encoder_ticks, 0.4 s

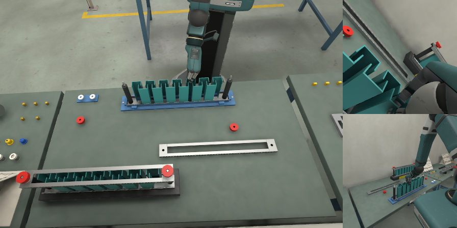R joints -3 33 135 -29 -16, 518 31 129, 12 -16 -98, 96 27 7, 0, tips 16 39 124, 17 52 125, 6 45 64. Torso joints 736. Base. Camera 1047 154 773, -47 -19 -86, -32 95 -4
2012,2418,3580,1713,1871,0,16,39,124,17,52,125,6,45,64,736,0,0,2048

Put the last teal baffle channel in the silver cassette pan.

2014,2417,3585,1709,1870,0,16,36,124,17,55,125,6,45,64,736,0,0,2048
